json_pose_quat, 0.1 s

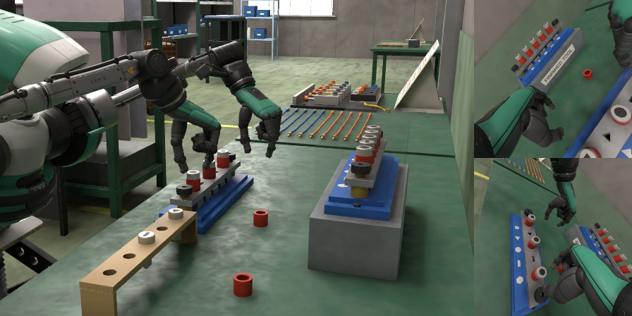R 548 -25 115, -1 -1 -100, 65 76 -1, 19, tips 15 22 124, 15 70 125, 7 43 68, -10 42 59, -22 40 54. L 627 157 106, -1 0 -100, -92 38 1, 26, tips 15 -18 124, 15 -75 125, 7 -43 74, -10 -40 66, -21 -39 60. Base. Camera 913 -1015 410, -26 93 -26, 96 28 0
{"right": {"position": [0.548, -0.025, 0.115], "rotation": [0.002, -0.349, -0.937, 0.005], "gripper": 0.019, "thumb": [0.015, 0.022, 0.124], "index": [0.015, 0.070, 0.125], "middle": [0.007, 0.043, 0.068], "ring": [-0.010, 0.042, 0.059], "little": [-0.022, 0.040, 0.054]}, "left": {"position": [0.627, 0.157, 0.106], "rotation": [0.004, 0.557, -0.831, -0.002], "gripper": 0.026, "thumb": [0.015, -0.018, 0.124], "index": [0.015, -0.075, 0.125], "middle": [0.007, -0.043, 0.074], "ring": [-0.010, -0.040, 0.066], "little": [-0.021, -0.039, 0.060]}, "base": [0.000, 0.000, 0.000]}

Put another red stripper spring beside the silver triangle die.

{"right": {"position": [0.572, -0.065, 0.108], "rotation": [0.003, -0.364, -0.931, 0.005], "gripper": 0.026, "thumb": [0.015, 0.018, 0.124], "index": [0.015, 0.075, 0.125], "middle": [0.007, 0.044, 0.073], "ring": [-0.010, 0.041, 0.063], "little": [-0.022, 0.040, 0.056]}, "left": {"position": [0.640, 0.110, 0.095], "rotation": [0.003, 0.557, -0.831, 0.001], "index": [0.015, -0.076, 0.125]}}
